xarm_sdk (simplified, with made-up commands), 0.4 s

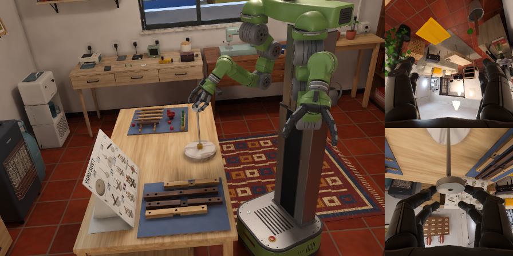R 460 -160 296, 69 -5 -72, 5 100 -1, 51, tips 19 -30 147, 18 37 147, -18 27 146, -18 -27 147. L 394 576 469, 54 47 -70, -65 76 0, 126, tips 18 74 147, 18 -74 147, -18 -74 147, -18 74 147. Base. Camera 1060 1239 1032, -33 -80 -50, -91 42 -7
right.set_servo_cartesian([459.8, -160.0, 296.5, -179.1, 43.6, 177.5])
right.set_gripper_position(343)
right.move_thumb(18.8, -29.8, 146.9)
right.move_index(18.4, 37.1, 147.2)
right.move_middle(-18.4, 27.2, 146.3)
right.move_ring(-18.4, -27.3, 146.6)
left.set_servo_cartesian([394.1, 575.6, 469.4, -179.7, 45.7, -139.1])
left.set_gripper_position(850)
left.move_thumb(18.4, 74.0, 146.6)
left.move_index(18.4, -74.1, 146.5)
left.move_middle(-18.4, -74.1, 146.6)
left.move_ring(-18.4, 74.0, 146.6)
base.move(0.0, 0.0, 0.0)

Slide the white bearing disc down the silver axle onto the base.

right.set_servo_cartesian([459.2, -161.4, 297.2, -179.2, 43.6, 177.5])
right.set_gripper_position(241)
right.move_thumb(18.8, -26.8, 146.8)
right.move_index(18.4, 32.7, 146.9)
right.move_middle(-18.4, 26.9, 146.2)
right.move_ring(-18.4, -27.4, 146.5)
left.set_servo_cartesian([393.7, 575.5, 469.6, -179.7, 45.8, -139.0])
